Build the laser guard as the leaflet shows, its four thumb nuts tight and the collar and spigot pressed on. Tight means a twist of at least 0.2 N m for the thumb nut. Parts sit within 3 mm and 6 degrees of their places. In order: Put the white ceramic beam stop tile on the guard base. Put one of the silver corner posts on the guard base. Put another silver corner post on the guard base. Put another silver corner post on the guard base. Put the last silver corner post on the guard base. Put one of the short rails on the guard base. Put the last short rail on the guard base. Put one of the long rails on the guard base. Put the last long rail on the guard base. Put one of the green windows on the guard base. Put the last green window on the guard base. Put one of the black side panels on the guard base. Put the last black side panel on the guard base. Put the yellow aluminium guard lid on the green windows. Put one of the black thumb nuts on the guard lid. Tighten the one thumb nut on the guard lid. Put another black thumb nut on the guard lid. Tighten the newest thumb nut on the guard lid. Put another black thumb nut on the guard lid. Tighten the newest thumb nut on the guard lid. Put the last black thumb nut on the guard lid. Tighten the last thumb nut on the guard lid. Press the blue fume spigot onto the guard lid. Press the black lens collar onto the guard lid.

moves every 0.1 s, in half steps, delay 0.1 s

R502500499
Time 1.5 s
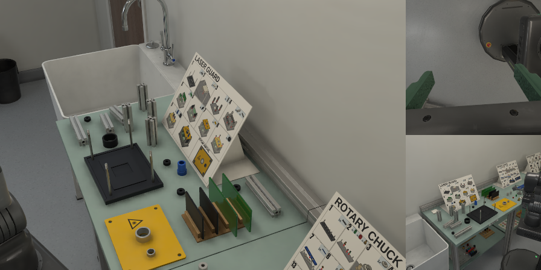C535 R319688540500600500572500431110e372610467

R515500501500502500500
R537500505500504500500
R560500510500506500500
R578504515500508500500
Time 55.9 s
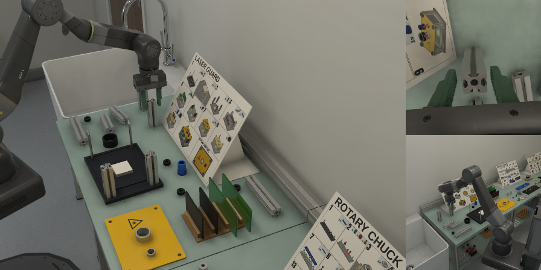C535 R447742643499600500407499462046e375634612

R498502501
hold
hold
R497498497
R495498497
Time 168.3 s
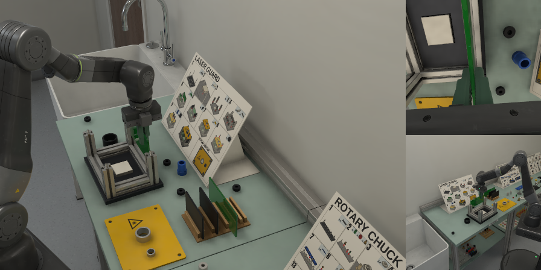C535 R449729567500600499590501543005e392621514

R497528499
R497520499
R499512498
R499508498500500500500
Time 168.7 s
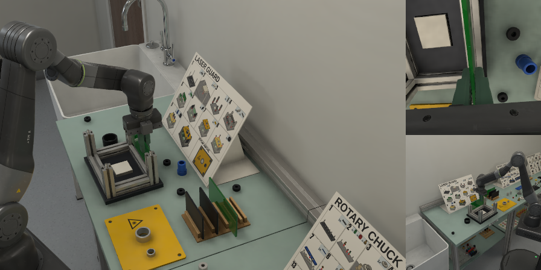C535 R449736567500600500590500543005e394622516

R499508498
R497508499
R497508499
R499508498
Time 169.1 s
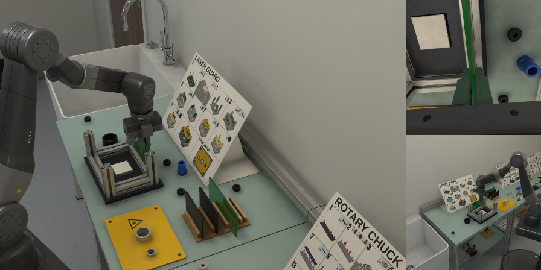C535 R449738567500600499590501543005e395623517

R499508498
hold
hold
R497500499500500500517
hold
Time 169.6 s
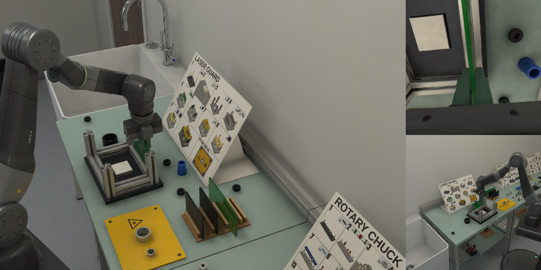C535 R449740567500600500590501543005e395624518

hold
hold
hold
R499498498
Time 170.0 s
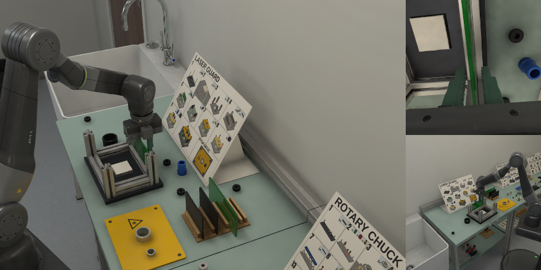C535 R449740567500600499590501543022e395624518

hold
hold
R499476498
R501452497
R504430494
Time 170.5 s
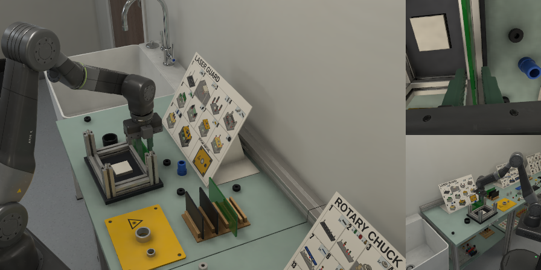C535 R449738567499600499590501543022e395623517

R511424488
R530442469
R551466450
R565486439500502500500
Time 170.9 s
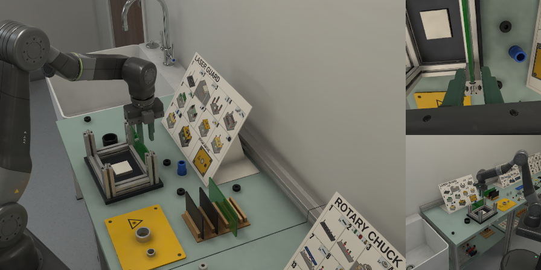C535 R452724564500600500590500543022e392620511

R568494436
R566500437
R564504437497502499500
R565502439
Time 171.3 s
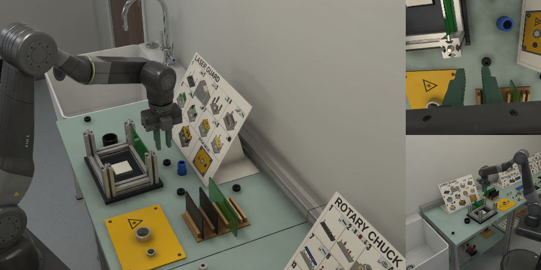C535 R467722551499600500591501542022e398620507

R565500439500502500500
R564502437
R564502437
R566502437499502498500
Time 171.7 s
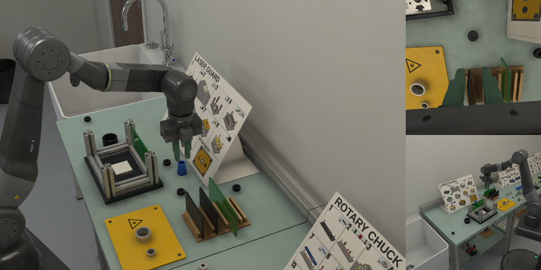C535 R481723538499600500591501541022e406622504

R567502434
R567500434
R566500437
R565506439499502498500
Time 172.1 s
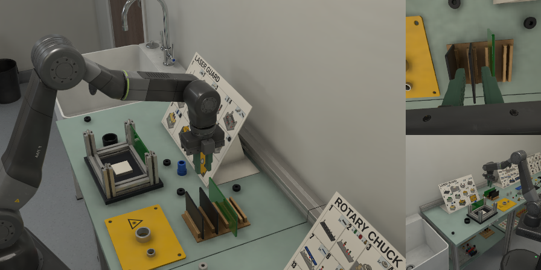C535 R496724524499600500591501540022e416626501

R561516442
R548530447
R531538454
R518534465
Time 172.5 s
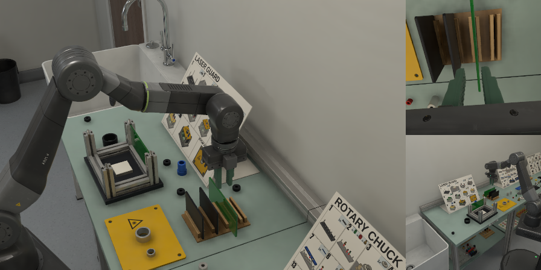C535 R510728512499600499592501540022e426631498

R510524478
R505512490
R499502498
hold
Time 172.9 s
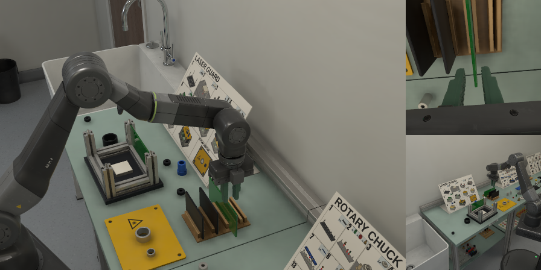C535 R513734506500600499592500540022e430634496

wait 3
R496498501
hold
R496498501
hold
hold
R496510501
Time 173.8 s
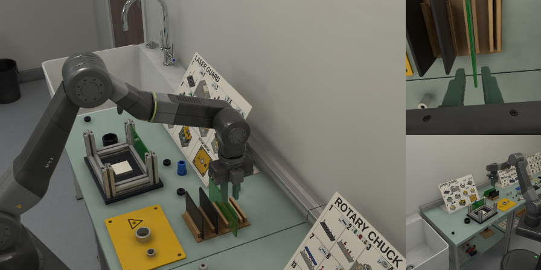C535 R513734506500600499592500540022e430634496

R497522503
R497534503
R497540503
R496542501
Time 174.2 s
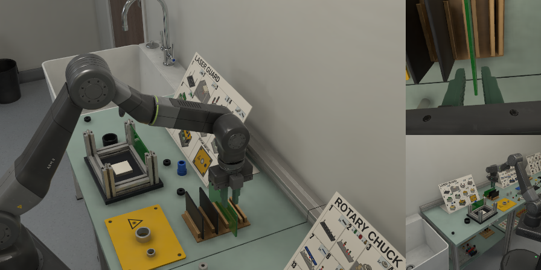C535 R513738507500600499592501540022e432635497

R496538499
R497528499
R497518499
hold
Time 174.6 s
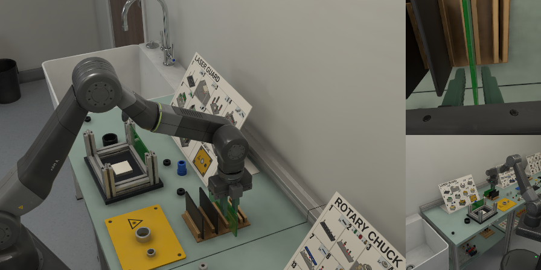C535 R513747507500600499592500540022e435638498

hold
R498498501
hold
R496500501500500500478
R496498499
hold
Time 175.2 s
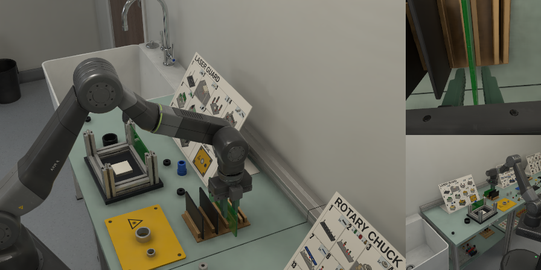C535 R513748507500600499592500540022e435639498

hold
hold
hold
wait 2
R496478501
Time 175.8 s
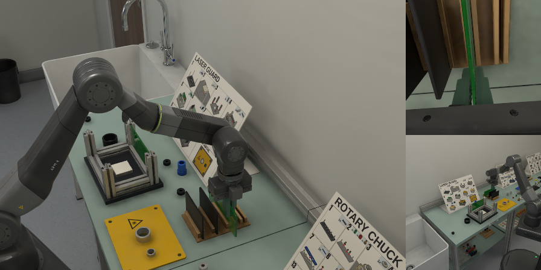C535 R513748507500600499592500540005e435639498

R497454503
R494426502
R495412497
R497406497
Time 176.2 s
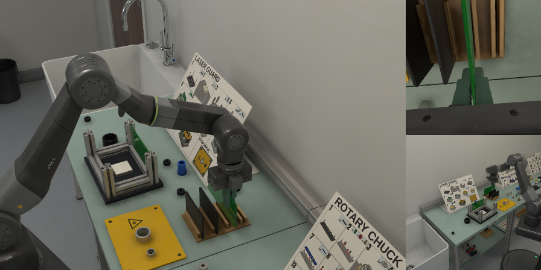C535 R512737507500600499592500540005e432635497

R499406498
R497406503
R489412506
R463436516
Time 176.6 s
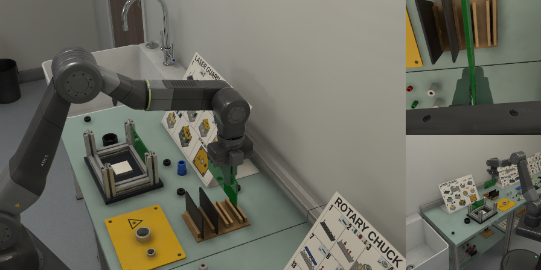C535 R512717507500600499592500540005e425630495

R435462527
R417482537503498501500
R415492542
R417498543
